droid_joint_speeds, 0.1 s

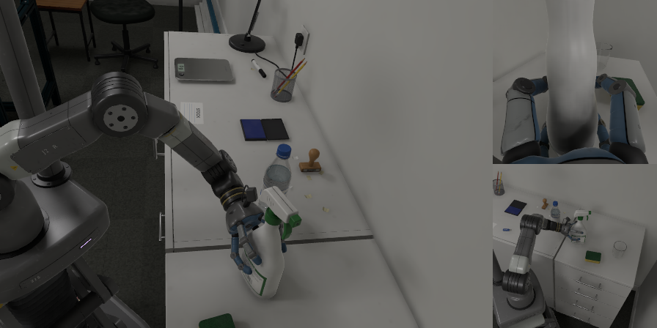R joints -54 55 86 -89 72 -85, 480 264 92, 88 -41 -26, -46 -56 -68, 70, tips 0 -42 123, 36 0 123, 0 41 123, -48 0 123. Torso joints 201. Camera 635 -147 723, -37 65 -66, 81 58 12

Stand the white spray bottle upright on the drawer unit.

[0.00, -0.08, 0.04, 0.01, 0.00, -0.04, 0.60, 0.000, -0.180, 0.030, 0.240, 0.020, 0.080, -0.030, 0.220, 0.050, -0.240, 0.030, 0.040, -0.001]
